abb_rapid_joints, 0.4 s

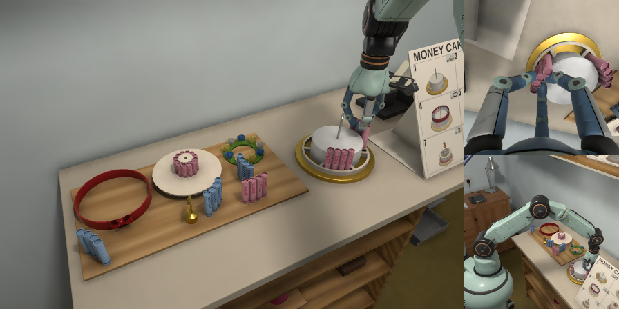R joints 47 46 77 6 54 -121, 381 -439 87, -4 2 -100, 33 94 1, 14, tips 0 -17 147, 11 8 146, -11 8 146. Torso joints 274. Base. Camera 70 250 552, 59 -50 -63, -66 -75 -3
MoveAbsJ [47.3,45.7,77.4,6.2,54.1,-121.3], vmax, fine, tool0;
g_MoveTo 13.6;
Set_thumb [0.0,-17.4,146.8];
Set_index [11.2,7.9,145.8];
Set_middle [-11.0,7.7,146.2];
Set_torso [273.8];
Set_base [0.0,0.0,0.0];

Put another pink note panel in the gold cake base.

MoveAbsJ [47.3,42.3,86.5,7.1,43.2,-119.8], vmax, fine, tool0;
g_MoveTo 0.0;
Set_thumb [0.0,-13.7,145.5];
Set_index [10.0,6.3,145.2];
Set_middle [-10.6,5.9,145.1];
